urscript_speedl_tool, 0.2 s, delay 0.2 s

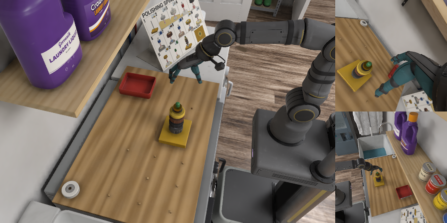R 80 635 679, 2 100 1, -100 2 7, 81, tips 13 -10 103, 20 89 104, 5 89 105. Base. Camera 902, 2 76 64, 100 -3 0

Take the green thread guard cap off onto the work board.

speedl(in_tool([0.005, -0.001, 0.001, 0.00, 0.00, 0.00]), a=5)
rq_move(0)
set_thumb([0.000, 0.000, 0.000])
set_index([0.000, 0.000, 0.000])
set_middle([0.000, 0.000, 0.000])
set_base([0.000, 0.000, 0.00])
